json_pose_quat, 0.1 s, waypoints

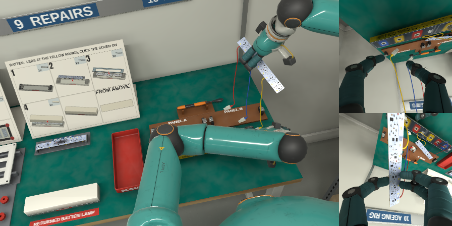R 555 -120 313, 42 13 -90, -45 89 -9, 17, tips 0 -19 129, 12 16 131, -12 14 130. L 446 -126 119, 73 -6 -68, 25 95 18, 59, tips 0 32 145, 12 -31 147, -12 -57 147. Base. Camera -82 176 910, 65 -3 -76, -17 -98 -10
{"right": {"position": [0.555, -0.120, 0.313], "rotation": [0.224, -0.237, 0.945, 0.011], "gripper": 0.017, "thumb": [0.000, -0.019, 0.129], "index": [0.012, 0.016, 0.131], "middle": [-0.012, 0.014, 0.130]}, "left": {"position": [0.446, -0.126, 0.119], "rotation": [0.401, 0.151, 0.903, 0.033], "gripper": 0.059, "thumb": [0.000, 0.032, 0.145], "index": [0.012, -0.031, 0.147], "middle": [-0.012, -0.057, 0.147]}, "base": [0.000, 0.000, 0.000]}

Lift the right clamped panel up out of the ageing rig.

{"right": {"position": [0.560, -0.128, 0.315], "rotation": [0.232, -0.171, 0.957, -0.006], "gripper": 0.002, "thumb": [0.000, -0.017, 0.128], "index": [0.012, 0.012, 0.129], "middle": [-0.012, 0.012, 0.129]}, "left": {"position": [0.445, -0.133, 0.118], "rotation": [0.423, 0.172, 0.887, 0.073]}}
